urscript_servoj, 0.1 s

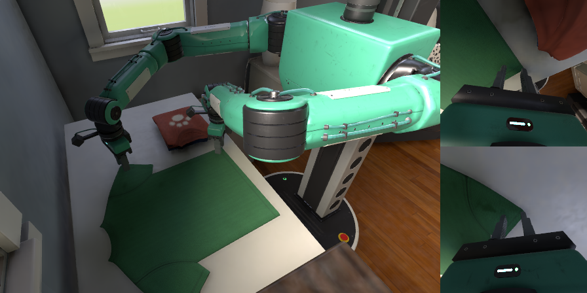R joints 83 34 -92 76 86 -82 29, 701 -226 29, 0 1 -100, 23 -97 -1, 32. L joints 96 -6 -110 103 92 -69 63, 384 -143 28, -1 1 -100, -70 -71 0, 32. Torso joints 535. Base. Camera 711 434 628, -37 -64 -67, -87 50 0
servoj([1.4432, 0.5924, -1.6070, 1.3181, 1.4961, -1.4304, 0.4979]) # right
rq_move(181) # right
servoj([1.6835, -0.0981, -1.9185, 1.7988, 1.6119, -1.2009, 1.0913]) # left
rq_move(181) # left
set_torso([0.535])
set_base([0.000, 0.000, 0.0000])

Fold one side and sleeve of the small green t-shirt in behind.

servoj([1.4297, 0.5898, -1.6090, 1.3133, 1.4850, -1.4176, 0.4973]) # right
servoj([1.6729, -0.0980, -1.9314, 1.7938, 1.5927, -1.1902, 1.0835]) # left
set_base([0.000, 0.000, -0.0003])
